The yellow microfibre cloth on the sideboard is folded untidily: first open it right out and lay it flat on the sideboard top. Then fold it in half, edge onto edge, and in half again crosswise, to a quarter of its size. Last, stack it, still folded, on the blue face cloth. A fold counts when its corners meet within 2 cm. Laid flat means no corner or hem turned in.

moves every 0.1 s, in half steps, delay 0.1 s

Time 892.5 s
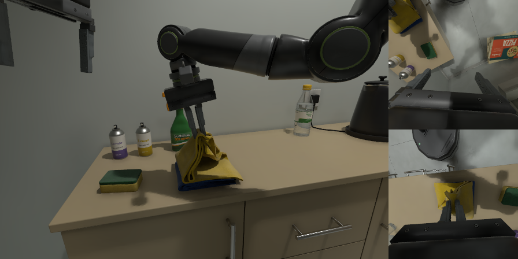C517 R503539364521598504404521484009e560495334 L443498332485599496462491408110e494470280

R508498499
hold
hold
hold
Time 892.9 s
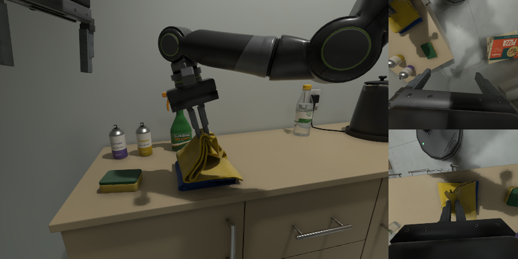C517 R504539364522597504404522485009e560496334 L443498332485599496462491408110e494470280

R512500501501500496500
R522504504501500491500
R529508504502500487500
R532512504503500482500
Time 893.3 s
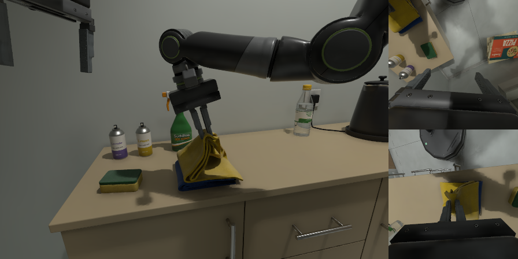C517 R508541365528596505405528485009e560496334 L443498332485599496462491408110e494470280

R532518501503500482500
R532520501503500485500
R527522500502500487500
R523524499502500487500
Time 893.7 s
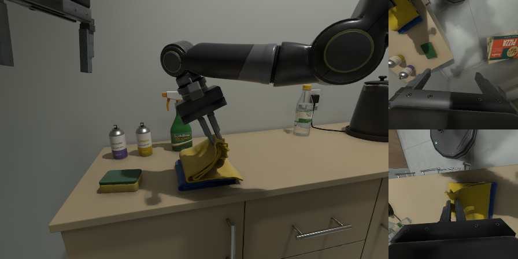C517 R514546366539592507409540486009e561496334 L443498332485599496462491408110e494470280

R519522501503500490500
R514518501503500492500
R508510499501500496500
R504502498
